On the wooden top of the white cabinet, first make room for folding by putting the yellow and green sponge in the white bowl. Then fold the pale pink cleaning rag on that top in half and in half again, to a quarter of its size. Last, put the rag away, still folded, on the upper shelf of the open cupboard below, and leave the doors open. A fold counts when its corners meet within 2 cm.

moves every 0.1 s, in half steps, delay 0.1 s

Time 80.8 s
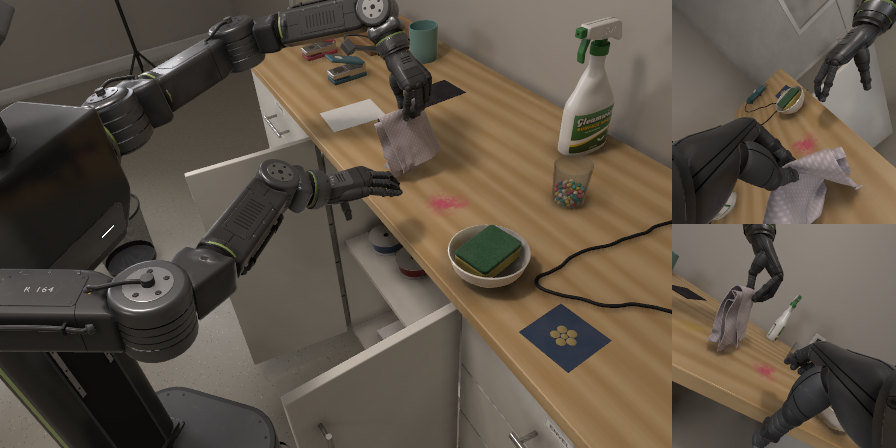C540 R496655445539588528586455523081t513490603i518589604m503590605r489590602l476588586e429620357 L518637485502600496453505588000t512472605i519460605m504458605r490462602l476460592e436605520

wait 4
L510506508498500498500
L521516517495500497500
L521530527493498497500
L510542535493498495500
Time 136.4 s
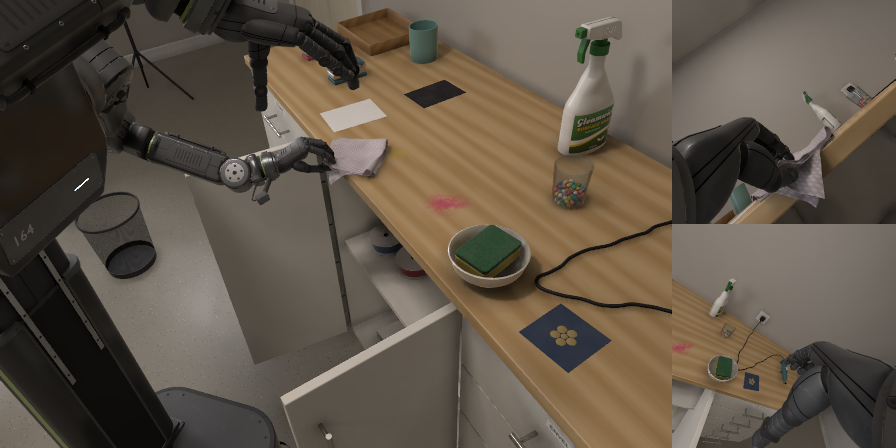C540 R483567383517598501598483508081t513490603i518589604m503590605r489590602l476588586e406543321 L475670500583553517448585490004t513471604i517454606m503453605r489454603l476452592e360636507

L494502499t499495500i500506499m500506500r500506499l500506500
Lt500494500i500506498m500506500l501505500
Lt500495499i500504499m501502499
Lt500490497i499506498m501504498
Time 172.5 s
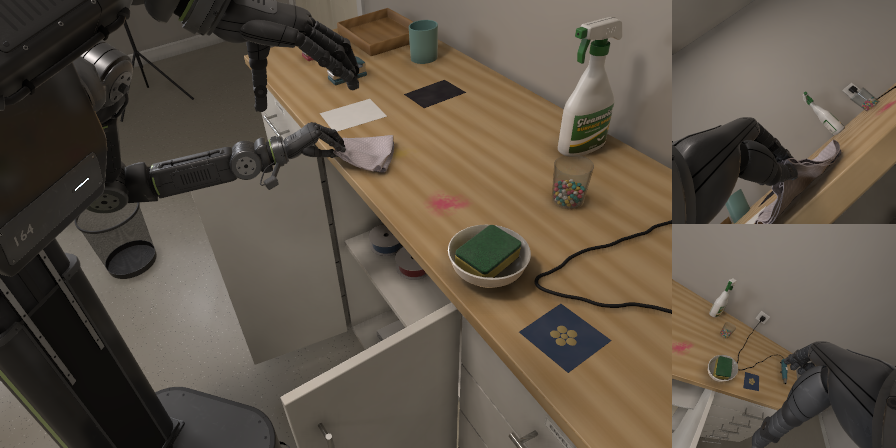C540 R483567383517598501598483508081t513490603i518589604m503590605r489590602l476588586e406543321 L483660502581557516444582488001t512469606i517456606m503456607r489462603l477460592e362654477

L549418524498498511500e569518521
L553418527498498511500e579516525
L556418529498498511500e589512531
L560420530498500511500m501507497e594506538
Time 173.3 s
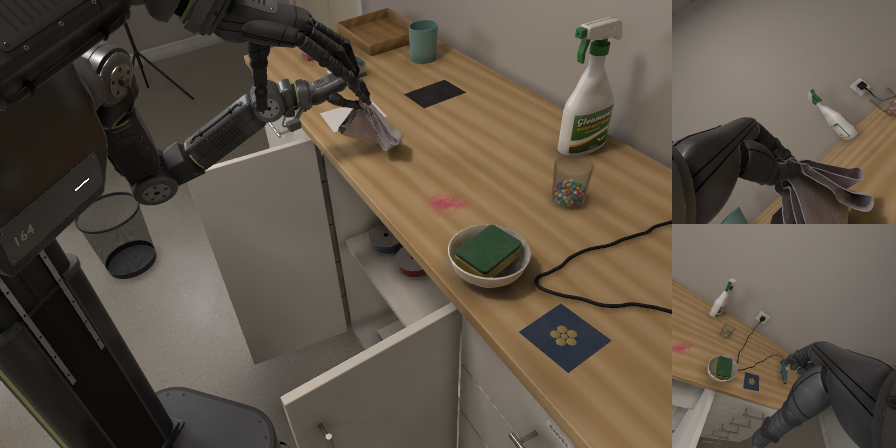C540 R483567383517598501598483508081t513490603i518589604m503590605r489590602l476588586e406543321 L500637510574566515435575487000t513469606i518456606m503456607r489462603l477460592e388655488

L555430527499498508500
L545434523499498508500
L535442516499500506500
L524456512499500504500
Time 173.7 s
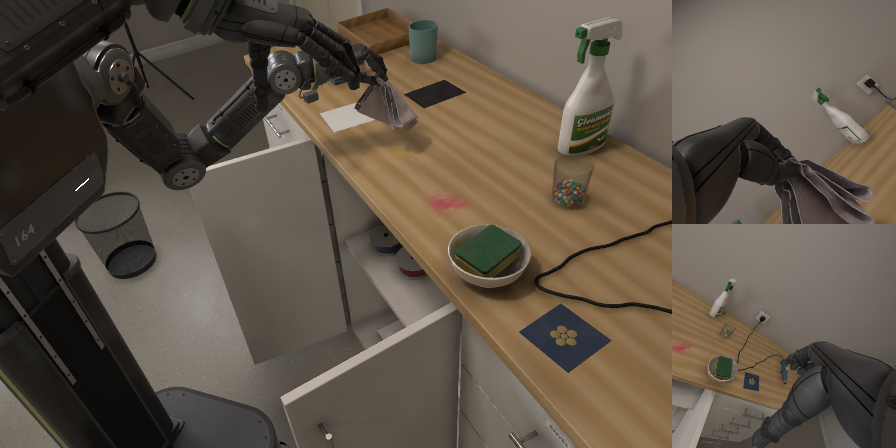C540 R483567383517598501598483508081t513490603i518589604m503590605r489590602l476588586e406543321 L509627514570569515432572486000t513469606i518456606m503457607r489462603l477460592e400651495

L513472506
hold
hold
hold
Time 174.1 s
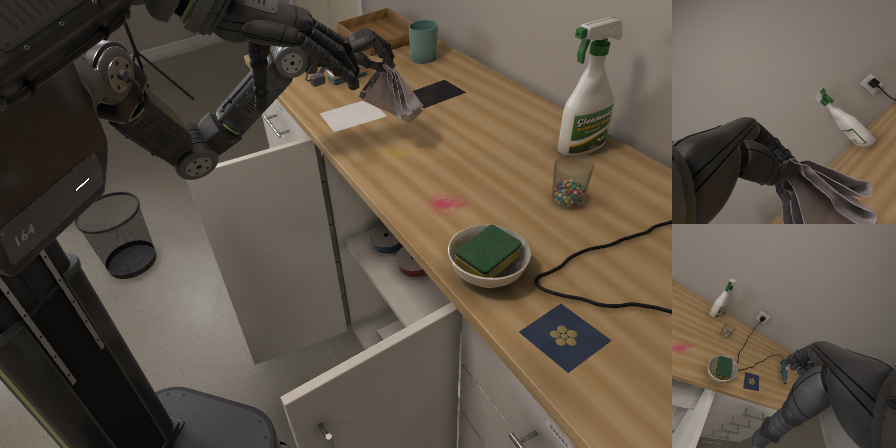C540 R483567383517598501598483508081t513490603i518589604m503590605r489590602l476588586e405543321 L511623515569571514431571486000t513469606i518456606m503457607r489462603l477460592e403650496

hold
hold
hold
hold
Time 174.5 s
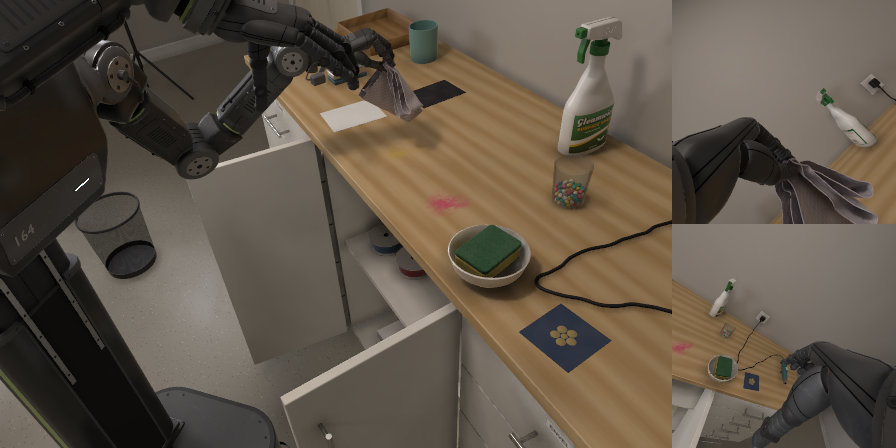C540 R483567383517598501598483508081t513490603i518589604m503590605r489590602l476588586e405543321 L512623515569571514431571486000t513469606i518456606m503457607r489462603l477460592e403650496

hold
hold
hold
hold
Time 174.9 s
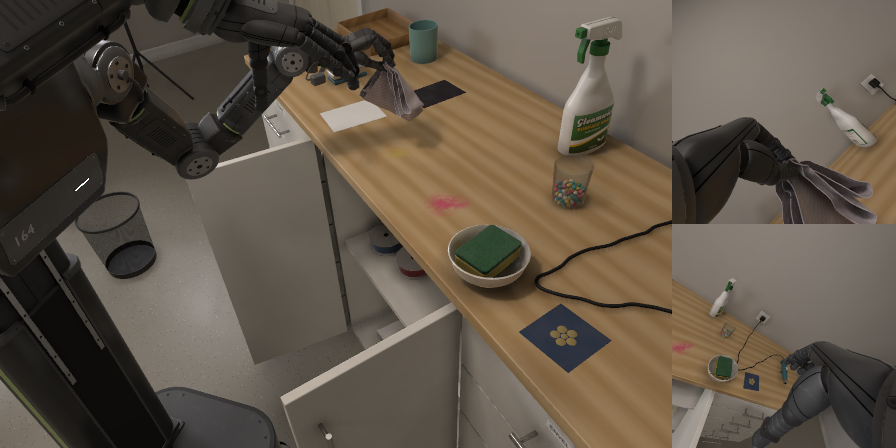C540 R483567383517598501598483508081t513490603i518589604m503590605r489590602l476588586e406543321 L512623515569571514431571486000t513469606i518456606m503457607r489462603l477460592e403650496

hold
hold
hold
hold
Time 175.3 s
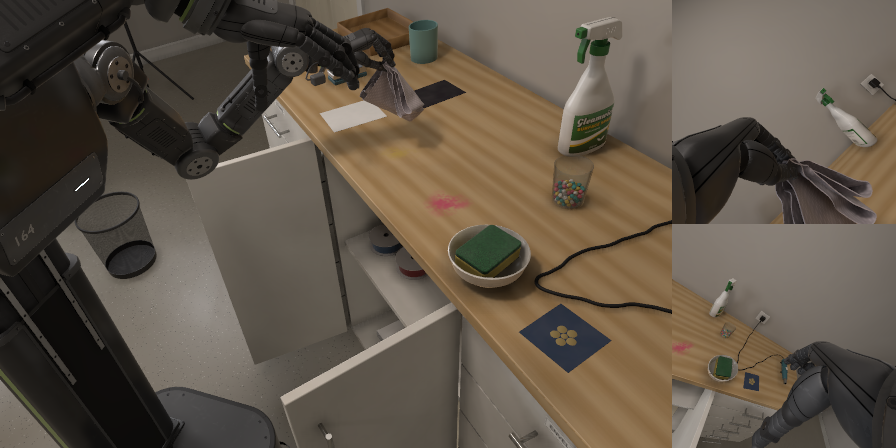C540 R483567383517598501598483508081t513490603i518589604m503590605r489590602l476588586e406543321 L512623515569571514431571486000t513469606i518456606m503457607r489462603l477460592e403650496

hold
hold
hold
L500514498
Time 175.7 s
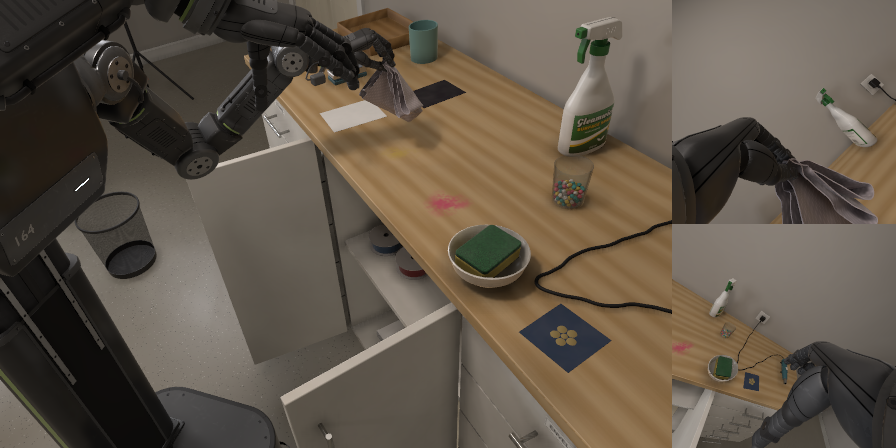C540 R483567383517598501598483508081t513490603i518589604m503590605r489590602l476588586e405543321 L512623515569571514431571486000t513469606i518456606m503457607r489462603l477460592e403650496

L502534500502500498500
L502558500501500494500
L498574498503500491500
L489584494502500489500
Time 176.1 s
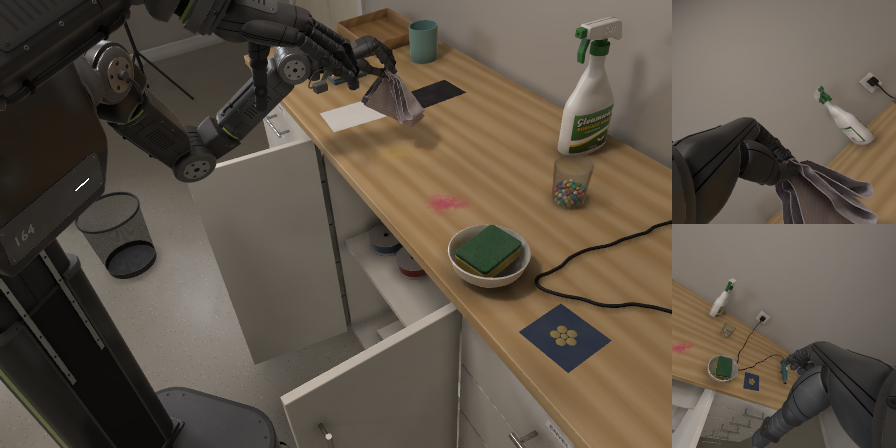C540 R483567383517598501598483508081t513490603i518589604m503590605r489590602l476588586e406543321 L512630515571569515433572486000t513469606i518456606m503457607r489462603l477460592e401652494

L478586490502500487500
L467582483502500487500
L456578479504500485500
L447572475504500487500
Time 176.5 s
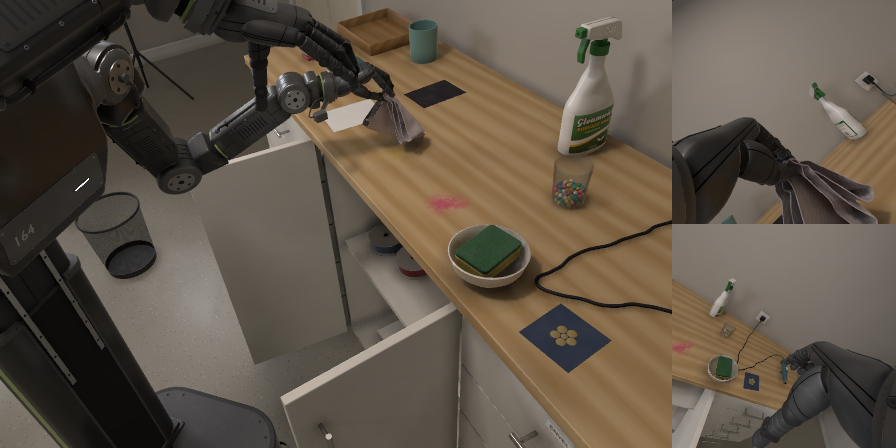C540 R483567383517598501598483508081t513490603i518589604m503590605r489590602l476588586e406543321 L509642514575564515437577487000t513469606i518456606m503456607r489462603l477460592e392655489

L440568472504500487500
L436562471502500487500
L434560469502500487500
L436554469502500489500
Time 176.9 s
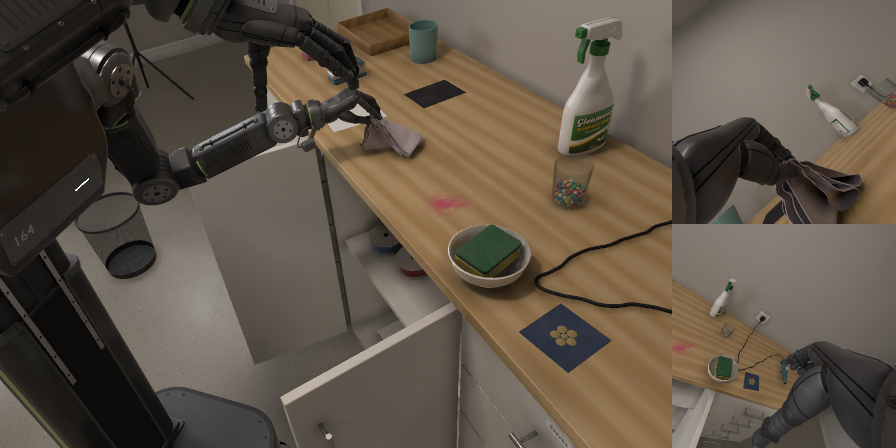C540 R483567383517598501598483508081t513490603i518589604m503590605r489590602l476588586e406543321 L500652509579559517443581488000t513469606i518456606m503456607r489462603l477460592e380656484

L436550471503500491500
L440546472501500492500
L441542474501500494500
L443538475501500494500
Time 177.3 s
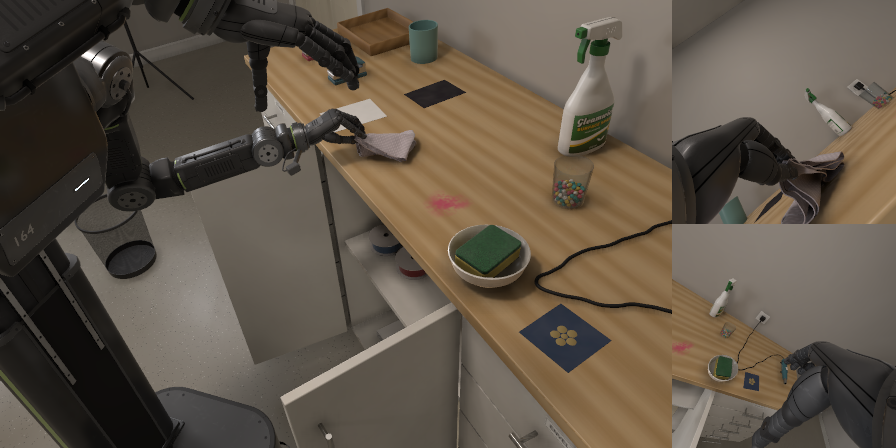C540 R483567383517598501598483508081t513490603i518589604m503590605r489590602l476588586e406543321 L492659506582555517446583489000t513469606i518456606m503456607r489462603l477460592e372656481

L445536475
L449530476
L455526477
L460522481
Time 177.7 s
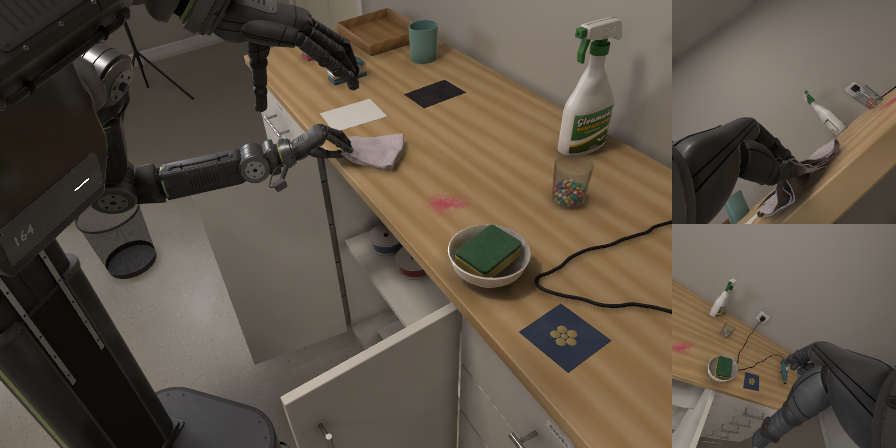C540 R483567383517598501598483508081t513490603i518589604m503590605r489590602l476588586e406543321 L484665502583553518448585489000t513469606i518456606m503456607r489462603l477460592e363654478

L467518485
L476512490
hold
hold
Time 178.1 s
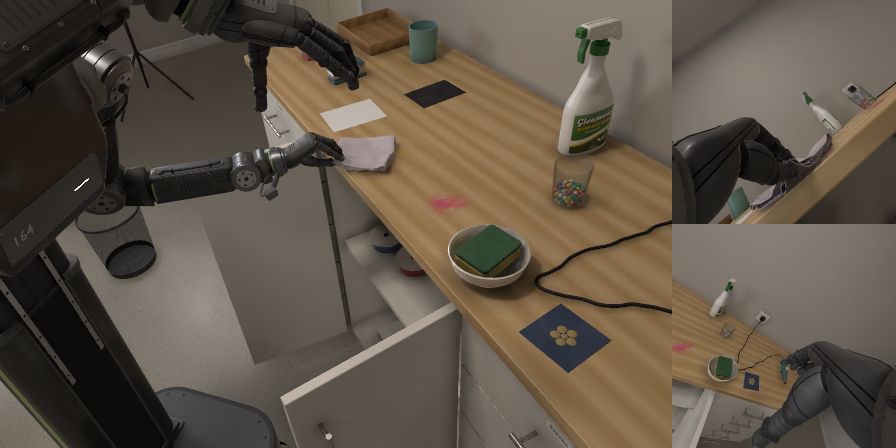C540 R483567383517598501598483508081t513490603i518589604m503590605r489590602l476588586e406543321 L480667500583553518448585489000t513469606i518456606m503456607r489462603l477460592e359652476

hold
hold
L498502500500500498500
L500504500t501486496i499507498m501505497r500498500l499499500
Lt500495498i499499500m500498498r499490501l499493500
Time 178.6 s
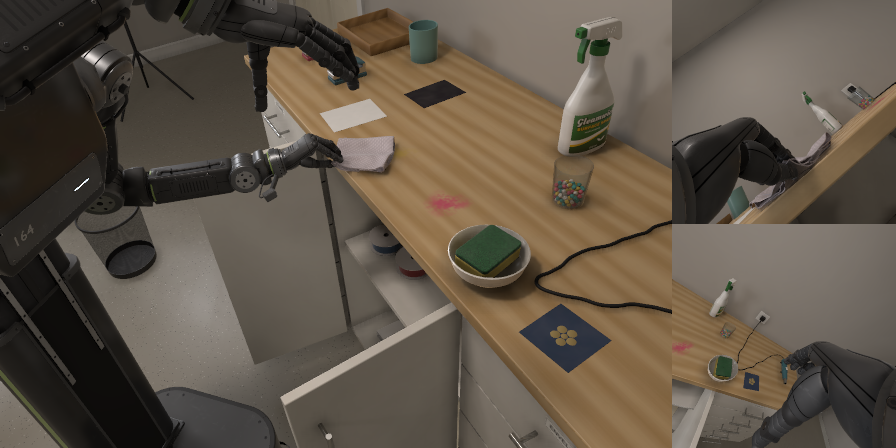C540 R483567383517598501598483508081t513490603i518589604m503590605r489590602l476588586e406543321 L479668500583553517448585489000t513469606i518456606m503456607r489462603l477460592e359652477

L502500500t500496498i499500499m500500498r500494500l500497499
L502496500t500502498i500492500m500495498r500491499l500491500
L502492502t501497499i500496500m501500499r501499499l500497500
L502492502t501502499i500492497m501494499r501494500l500493500
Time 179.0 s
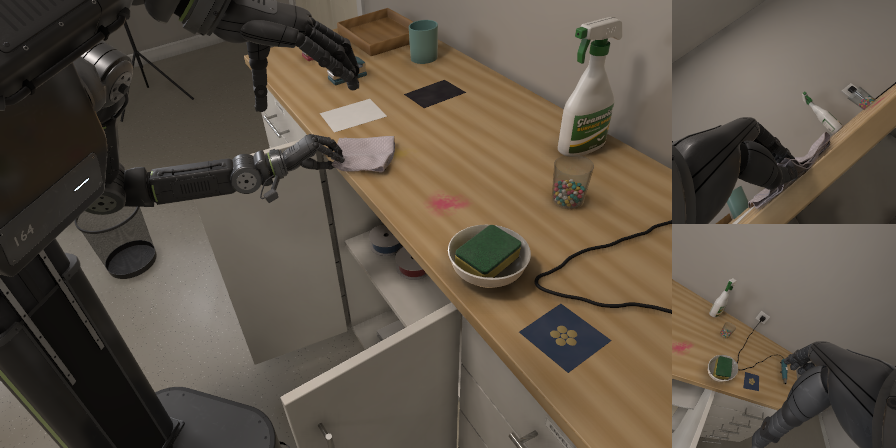C540 R483567383517598501598483508081t513490603i518589604m503590605r489590602l476588586e406543321 L480668500583553517448585489004t512470604i518452606m503453605r489453602l477452592e360653477

L502492502t500508500i500490498m500490500r501491500l500492500
Lt500509500i500492500r500491500l500492500
Lr500493500l500493500
L498496498
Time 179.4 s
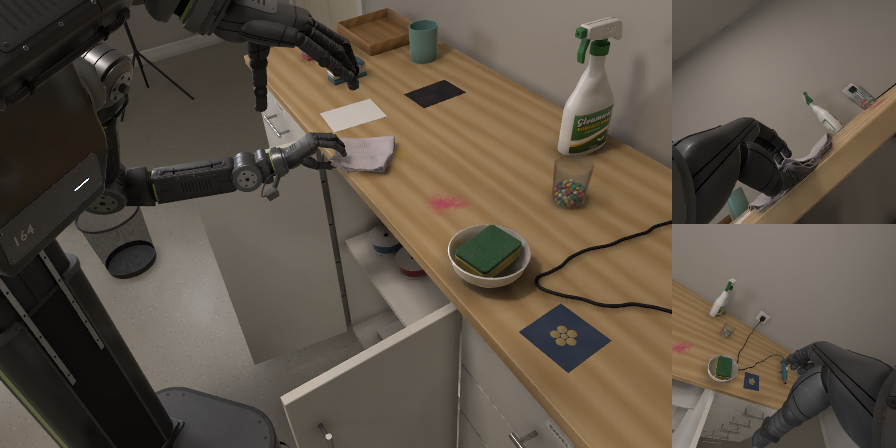C540 R483567383517598501598483508081t513490603i518589604m503590605r489590602l476588586e406543321 L481667500583553517448585489021t513477604i518443605m503443605r490444602l477444592e360653477

hold
hold
hold
L498504498500502500500t500503500i500498500m500498500r500498500l500497500
L498512498
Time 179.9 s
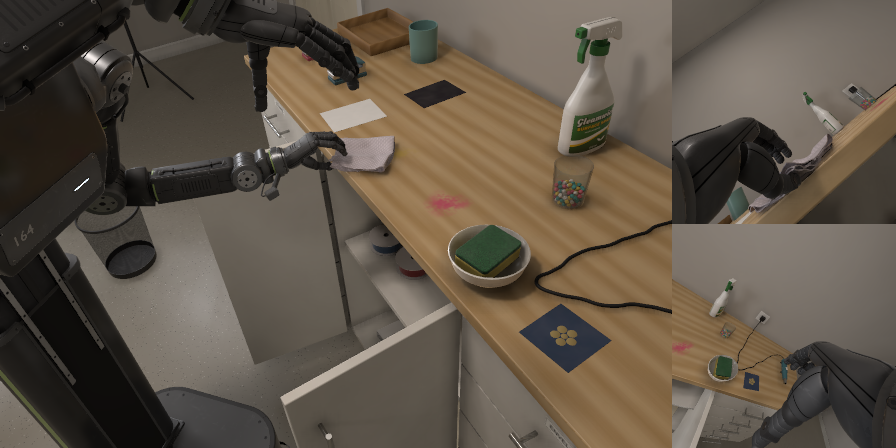C540 R483567383517598501598483508081t513490603i518589604m503590605r489590602l476588586e406543321 L480667500583553517448585489022t513478604i518443605m503443605r490443602l477442592e360653477

L493518495t500508500i500492500m500493500r500493500l500492500
L486520492t500502500i500498500m500498500r500498500l500498500
L476516488t500506500i500494500m500494500r500494500l500494500
L464510482t500509500i500491500m500491500r500491500l501492500
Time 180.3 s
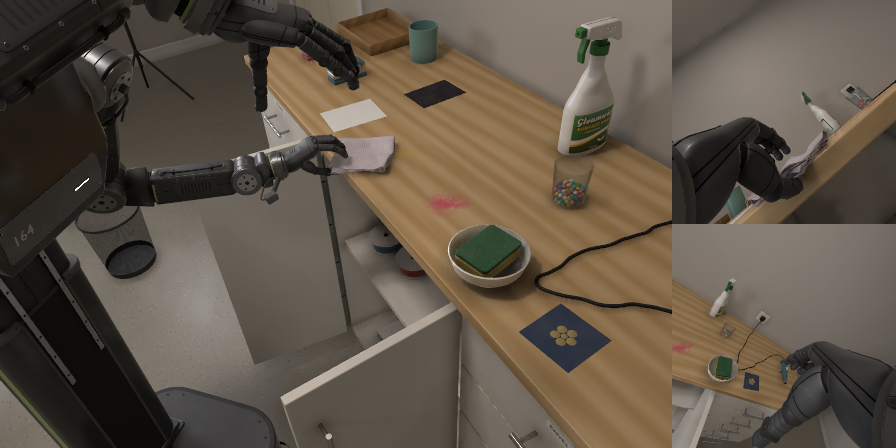C540 R483567383517598501598483508081t513490603i518589604m503590605r489590602l476588586e406543321 L479670499583553517448585490033t513483604i518438606m503438605r490438602l476436592e359652477

L455504477
L451500474m500495500l500495500
L451498474
L455498477e462478492
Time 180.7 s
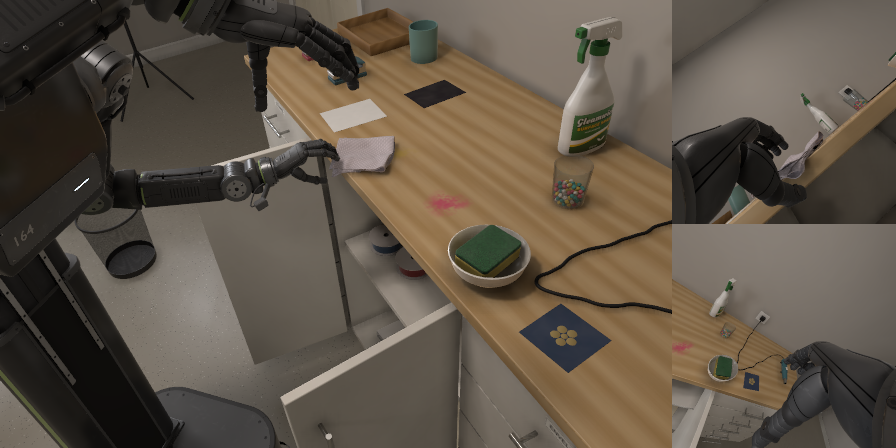C540 R483567383517598501598483508081t513490603i518589604m503590605r489590602l476588586e406543321 L474670496583553517448585490049t513492605i518429606m503430605r490429602l477427592e355651475

L469498485e473484499
Le484490503
hold
hold
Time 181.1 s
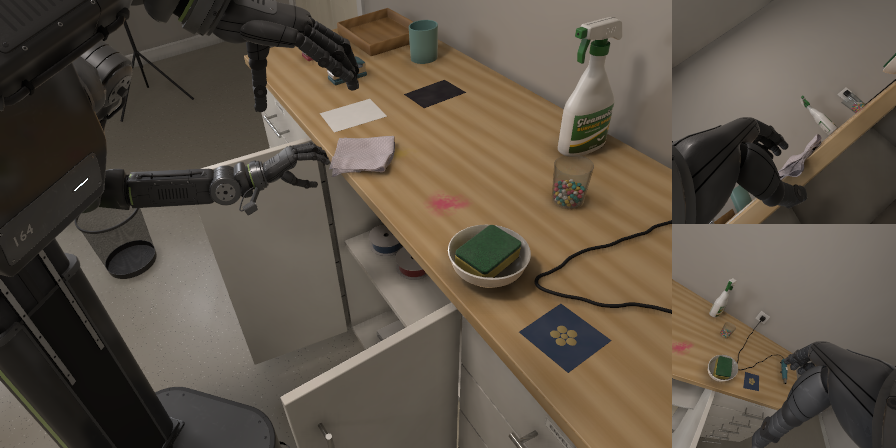C540 R483567383517598501598483508081t513490603i518589604m503590605r489590602l476588586e406543321 L469670494583553517448585489050t513492604i518429606m503430605r490429602l477427592e350648474

hold
L508488497t500496500i500502500m500503500r500503500l500502500
L519478495t500495500i500505500m500505500r500505500l500504500e514508498
L531468493500498500500l500504500e523514494
L539466493t500496500i500501500m500501500l500503500
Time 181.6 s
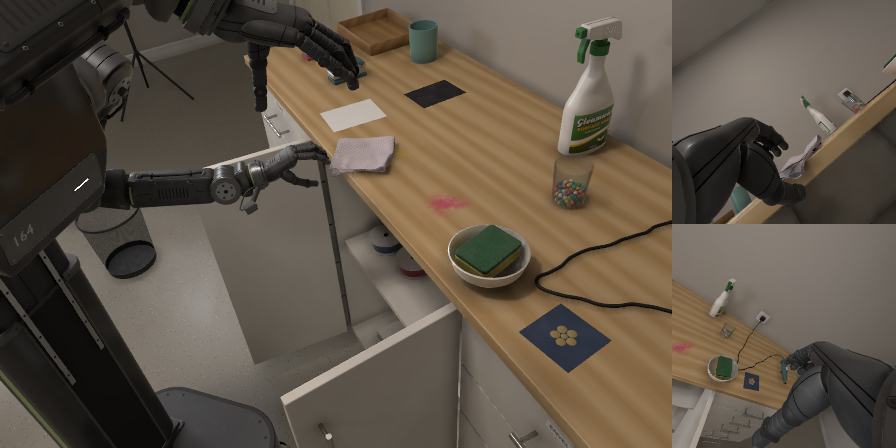C540 R483567383517598501598483508081t513490603i518589604m503590605r489590602l476588586e406543321 L471669493583553517448585489043t513489605i518432606m503433605r490432602l477430592e351649473

L540472495t500492499i500503499m500502499
L537482502t500499500i500501500m500501500
L534492506t500502500
L530500509
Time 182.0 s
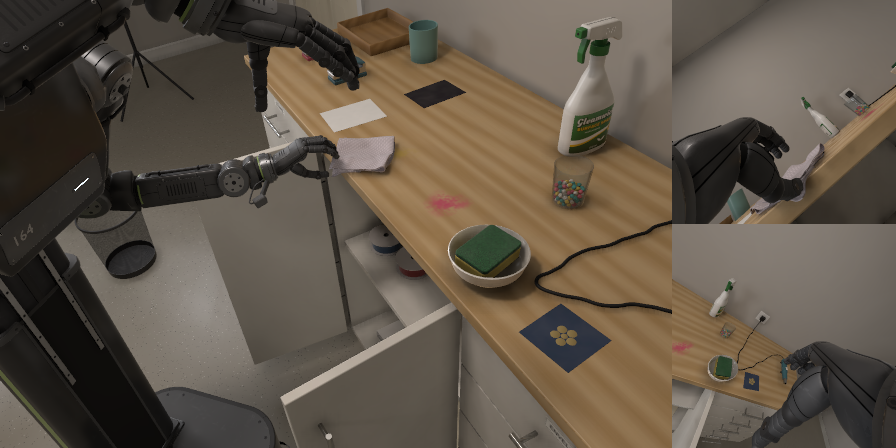C540 R483567383517598501598483508081t513490603i518589604m503590605r489590602l476588586e406543321 L476665493583553517448585489036t513483604i518435605m503435605r490434602l477432592e355651472

L522508510
L516512511
L510514512
L504514513
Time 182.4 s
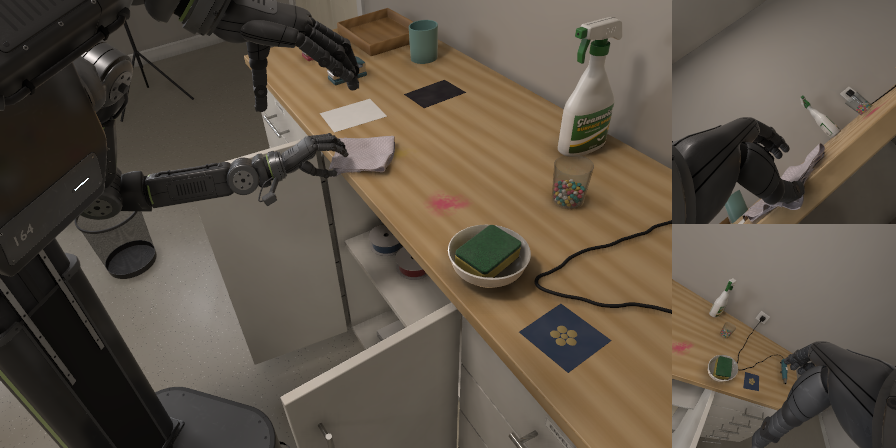C540 R483567383517598501598483508081t513490603i518589604m503590605r489590602l476588586e406543321 L481666495583553517448585489040t513487604i518434605m503435605r490434602l477432592e360653474

L500510514
L497504517
L495500519
L493496517
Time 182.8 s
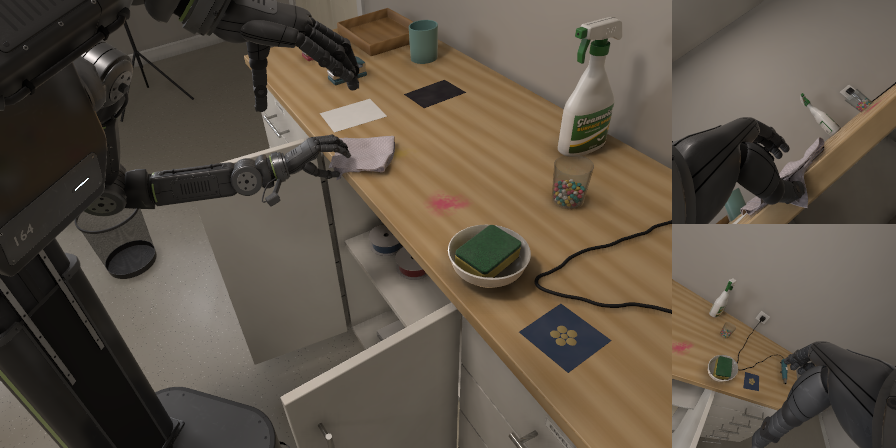C540 R483567383517598502598483508081t513490603i518589604m503590605r489590602l476588586e406543321 L481668497583553517448585489040t513487604i518434605m503435605r490434602l477432592e360653476

L495492515
L496490511
L497490507
hold
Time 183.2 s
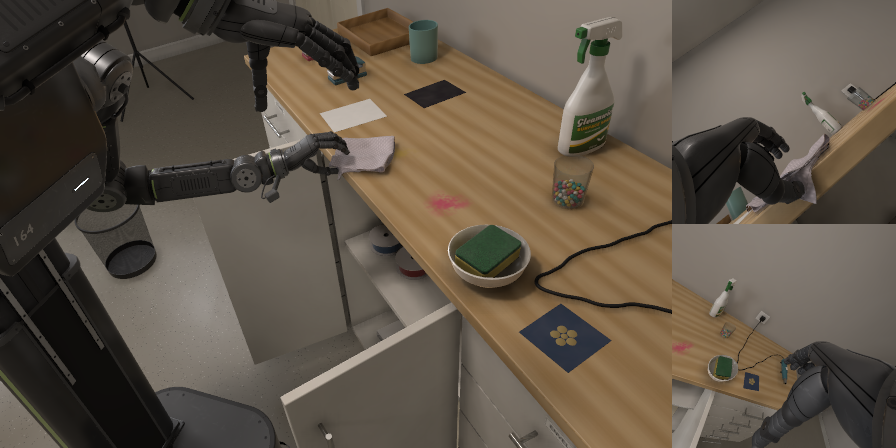C540 R483567383517598501598483508081t513490603i518589604m503590605r489590602l476588586e406543321 L481667499583553517448585489040t513487604i518434605m503435605r490434602l477432592e360652478

hold
hold
L498498500
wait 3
L498494500t500498500i500501500r500505500l500504500
L500488500t500493500i500504500m500502500r500507500l500507500
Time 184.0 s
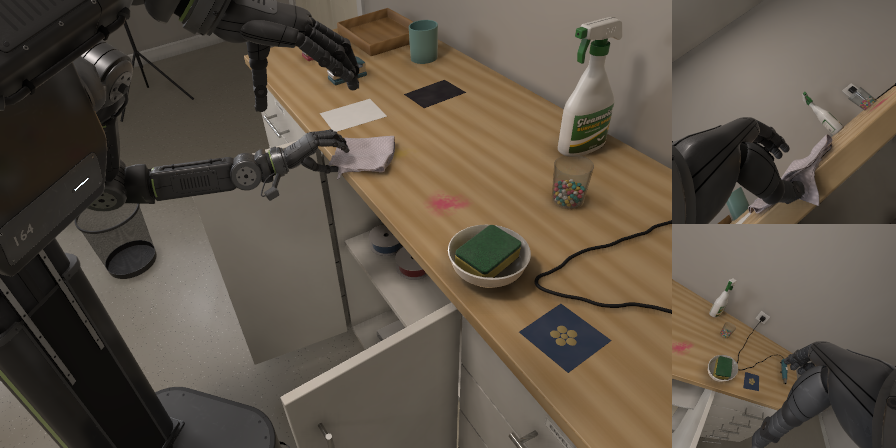C540 R483567383517598501598483508081t513490603i518589604m503590605r489590602l476588586e406543321 L481667500583553517448585489040t513487604i518434605m503435605r490434602l477432592e360652478

L500484502t500495500i500505500m500505500r500504500l500503500
L502486502t500496500i500505500m500505500r500505500l500504500
L500492502t500496500i500505500m500505500r500503500l500503500
L496498501t500498500i500502500m500501500r500505500l500505500
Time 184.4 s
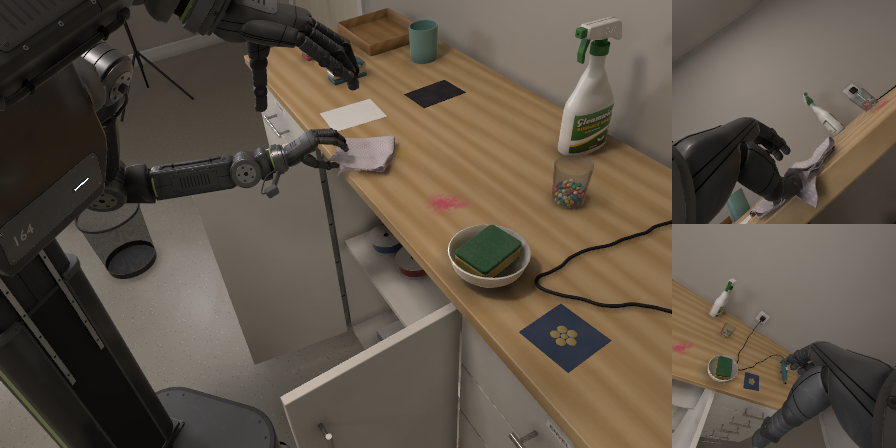C540 R483567383517598501598483508081t513490603i518589604m503590605r489590602l476588586e406543321 L481665500583553517448585489030t513482604i518439606m503439605r490440602l477437592e360652478

L494502499t500493499i500504499m500501500r500504500l500505500
L494504499t500497500i500505500m500505500r500505500
L494506499t500496500i500505500l500504500
L494506499t500497500i500504500m500505500r500505500l501505500
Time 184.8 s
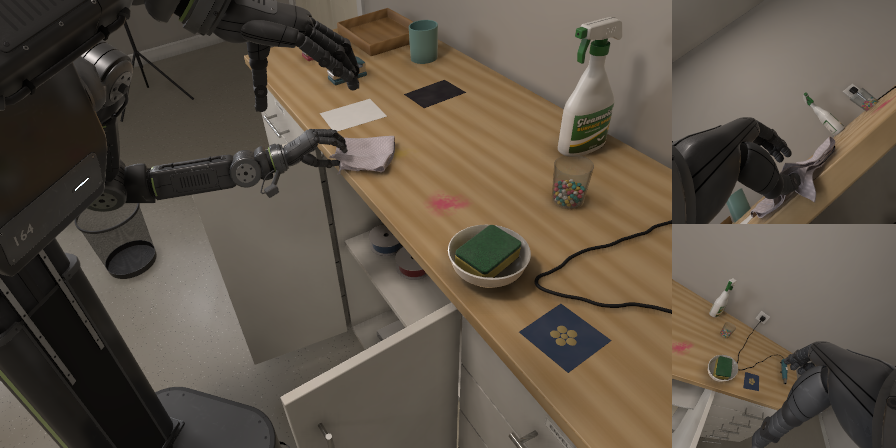C540 R483567383517598501598483508081t513490603i518589604m503590605r489590602l476588586e406543321 L481665500583553517448585489021t513477604i517444605m503442605r490445602l476443592e360652478

L494506499t500497500i500505500m500505500
L493506497t500496500i500505500m500505500r500505500l500506500
L491506497i500505500m500505500r500506500l500506500
L491506497t500496500i500505500m500505500r500506500l500506500
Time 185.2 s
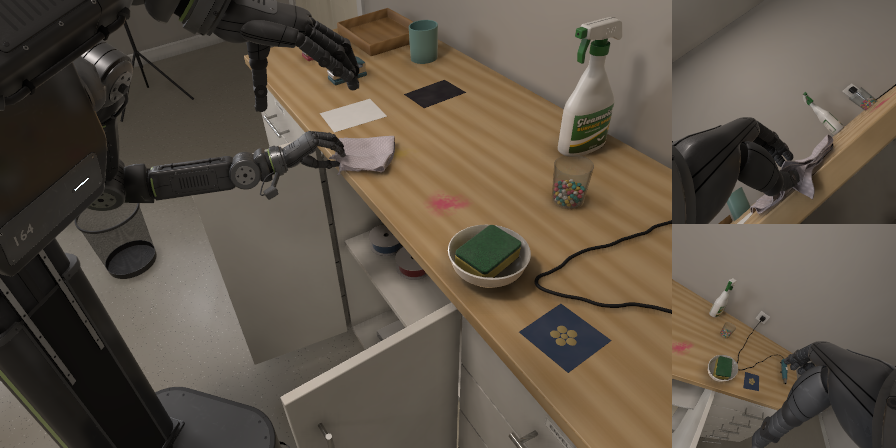C540 R483567383517598501598483508081t513490603i518589604m503590605r489590602l476588586e406543321 L480666500583553517448585489012t513474604i517450605m503448605r490450602l477449592e359652479

L492506499t500496500i500505500m500505500r500506500l500506500
L494506499t500496500i500505500m500505500r500506500l500506499
Lt500496500i500506499m500505500r500506499l500506499
L496502499t500495500i500506499m500506500
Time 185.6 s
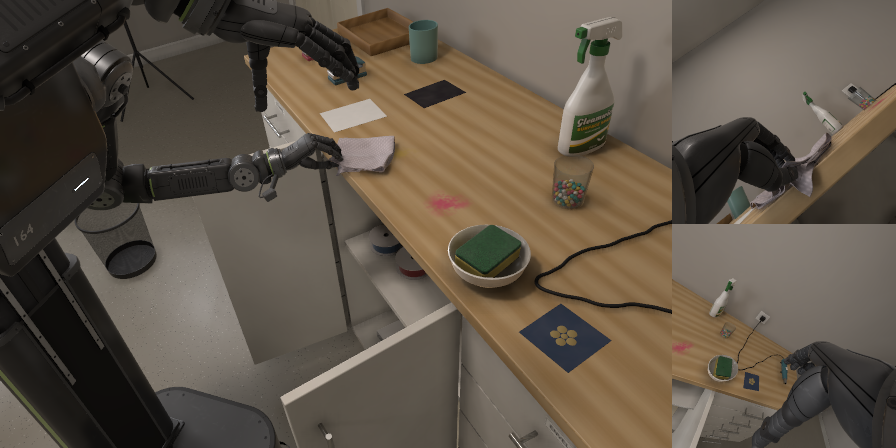C540 R483567383517598501598483508081t513490603i518589604m503590605r489590602l476588586e406543321 L479668500583553517448585489002t513470605i518455606m503455606r489459603l476457592e359651479

Lt500494499i500506498m500506499
Lt500493500m500506499
Lt500491498i499504499m501504498
Lt501486495i499506497m501505497
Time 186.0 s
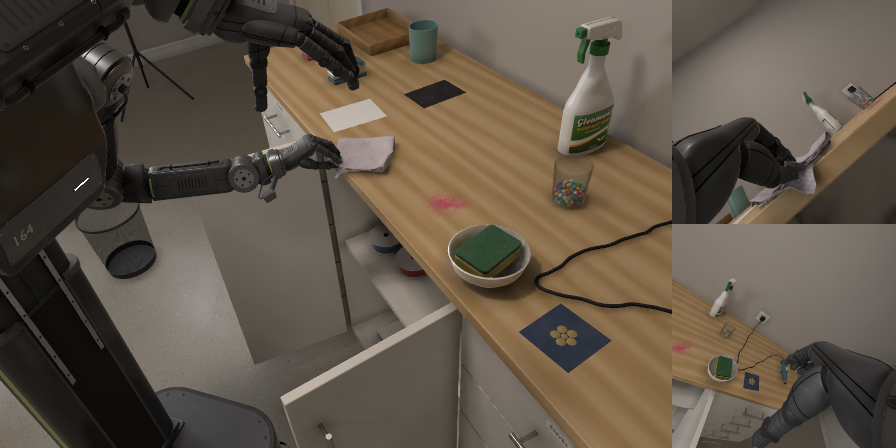C540 R483567383517598501598483508081t513490603i518589604m503590605r489590602l476588586e406543321 L479668500583553517448585489000t513470606i518458605m503458607r490462602l477460591e358651479

Lt501483494i499509497m501506497
hold
hold
hold
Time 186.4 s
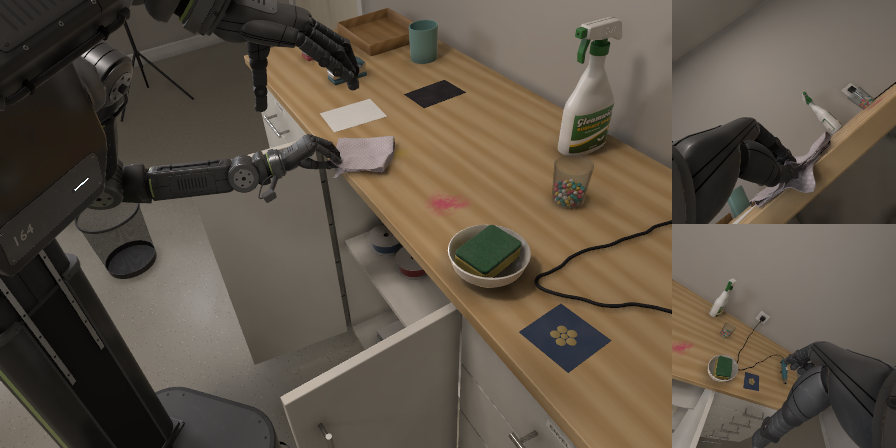C540 R483567383517598501598483508081t513490603i518589604m503590605r489590602l476588586e406543321 L479668500583553517448585489000t513470606i519458605m503458606r490462602l477460591e358651479

L504484499
L510470500500500502500
L520454501499498504500
L527444501499496506500
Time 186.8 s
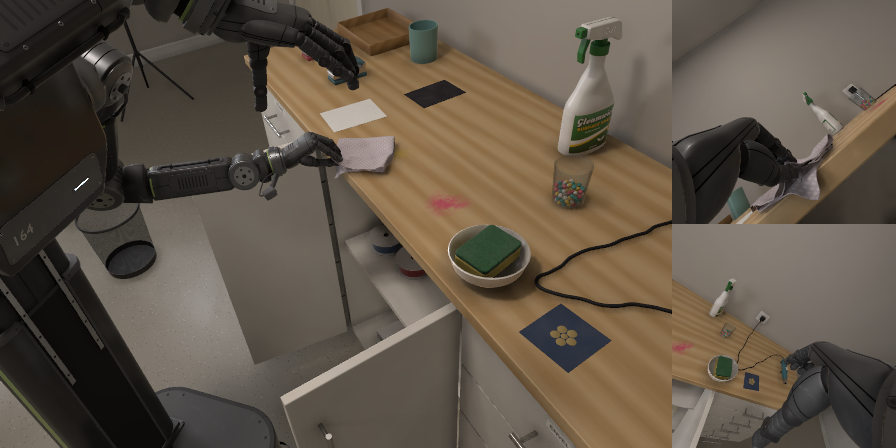C540 R483567383517598501598483508081t513490603i518589604m503590605r489590602l476588586e406543321 L480666500583554517448584489000t513470606i519459605m503458607r490462602l477460591e359651478

L533438504499496506500
L538436508497496509500
L543438513497496509500
L545442514497496509500e580532458
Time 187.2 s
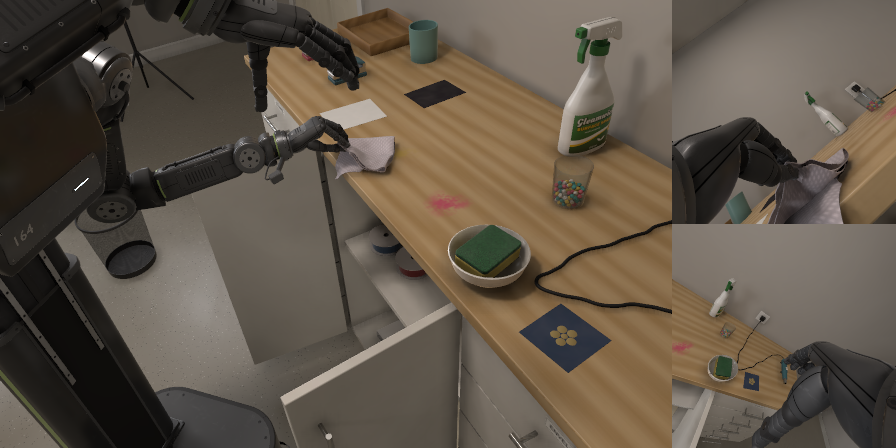C540 R483567383517598501598483508081t513490603i518589604m503590605r489590602l476588586e406543321 L486656501580558518444582487000t513470606i519459605m503459606r490462602l477460591e367656471

L545448516497496509500e583528465
L545456514499496508500
L541462513499496506500
L534470510499496506500
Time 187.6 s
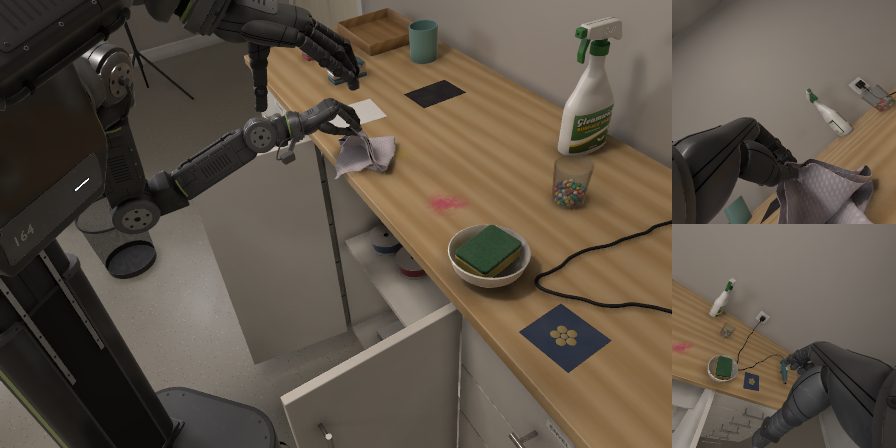C540 R483567383517598501598483508081t513490603i518589604m503590605r489590602l476588586e406543321 L493649503577561519441579485000t513470606i519459605m503459606r490462602l477460591e379660467

L517486503500498502500
L497502492500498500500
L478518481501498496500
L465530476501500494500e447492497
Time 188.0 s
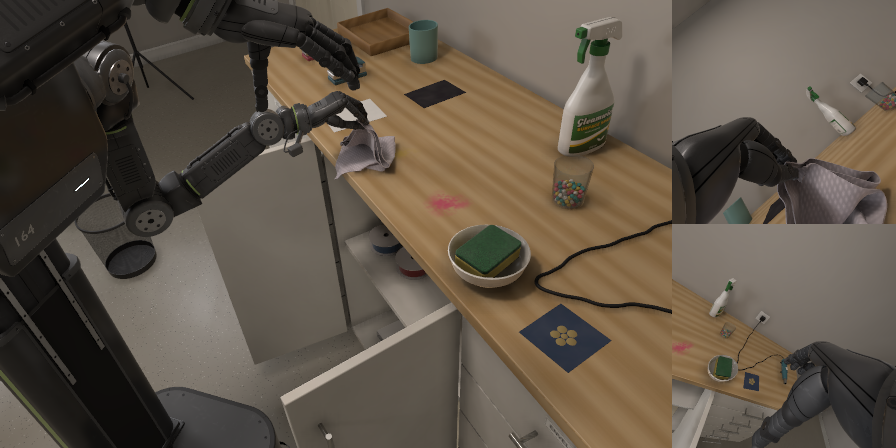C540 R483567383517598501598483508081t513490603i518589604m503590605r489590602l476588586e406543321 L495649503576562520440579484000t513470606i519459605m503459606r490462602l477460591e381661465

L459538475503500491500e432486508
L457542475503500491500e429484514
L457546477503500491500e435482511
L458548481503500491500e443482510
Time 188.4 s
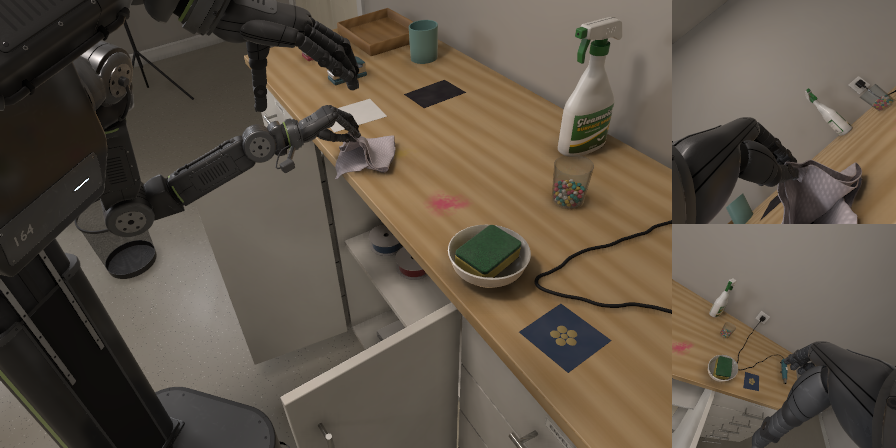C540 R483567383517598501598483508081t513490603i518589604m503590605r489590602l476588586e406543321 L490654500578559521443581485000t513470606i519459605m503459606r490462602l477460591e374659465

L463548484503502491500e451484511
L466546490501502492500
L470542493501500494500
L473542497501500494500
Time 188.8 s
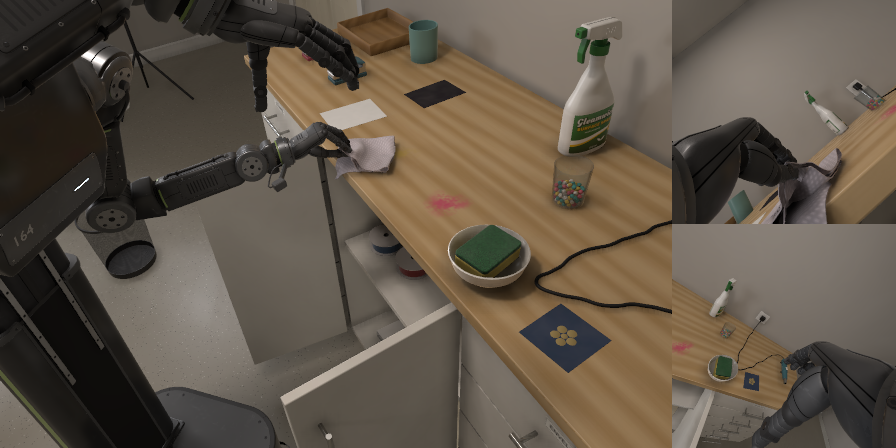C540 R483567383517598502598483508081t513490603i518589604m503590605r489590602l476588586e406543321 L484662497581555521447584486000t513470606i519459605m503459606r490462602l477460591e364656468

L475538498
L480534499
L486522500
L490512500500500498500
